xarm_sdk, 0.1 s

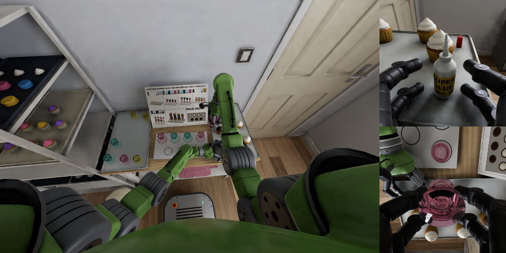R 520 -185 225, 0 0 -100, 100 -1 0, 30, tips 19 -25 146, 18 21 146, -18 18 146, -18 -20 146. L 408 -258 34, 8 -96 -26, -100 -9 0, 52, tips 19 34 147, 18 -34 146, -18 -34 147, -18 33 146. Base. Camera 103 -8 815, 54 -5 -84, -9 -100 0
right.set_servo_cartesian([520.2, -184.6, 224.7, 179.9, 0.0, 89.7])
right.set_gripper_position(204)
right.move_thumb(18.7, -25.1, 145.7)
right.move_index(18.4, 21.1, 145.8)
right.move_middle(-18.4, 18.2, 146.2)
right.move_ring(-18.4, -20.3, 145.7)
left.set_servo_cartesian([408.3, -258.0, 34.4, -179.7, -75.2, -85.4])
left.set_gripper_position(348)
left.move_thumb(18.8, 33.7, 146.6)
left.move_index(18.4, -33.9, 146.4)
left.move_middle(-18.4, -33.8, 146.5)
left.move_ring(-18.4, 33.5, 146.0)
base.move(0.0, 0.0, 0.0)

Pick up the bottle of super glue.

right.set_servo_cartesian([520.2, -184.4, 225.3, 179.9, 0.0, 89.7])
right.set_gripper_position(105)
right.move_thumb(18.7, -14.0, 142.6)
right.move_index(20.4, 0.1, 137.3)
right.move_middle(-16.4, 1.1, 139.2)
right.move_ring(-16.4, -5.3, 141.7)
left.set_servo_cartesian([408.4, -257.7, 34.1, -179.7, -75.2, -85.4])
left.set_gripper_position(326)
left.move_thumb(18.8, 30.7, 146.7)
left.move_index(18.4, -30.9, 146.3)
left.move_middle(-18.4, -30.8, 146.5)
left.move_ring(-18.4, 31.5, 146.0)
